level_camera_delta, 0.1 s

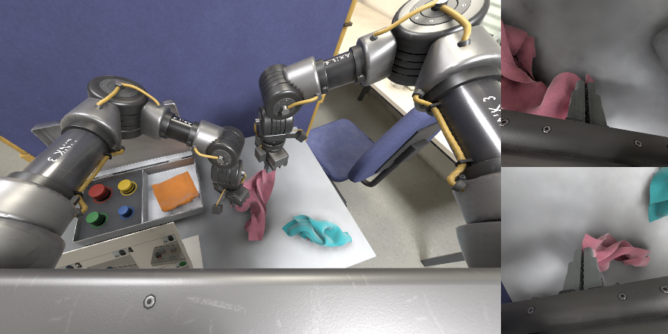R 58 518 343, 0 100 0, 45 0 -89, 2. L -61 634 274, 0 100 1, -82 0 57, 2. Base. Head 0 56. Camera 670, 0 83 56, 100 0 0

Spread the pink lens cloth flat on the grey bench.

R500500500500500500498 L500498500500500500499 B500500500
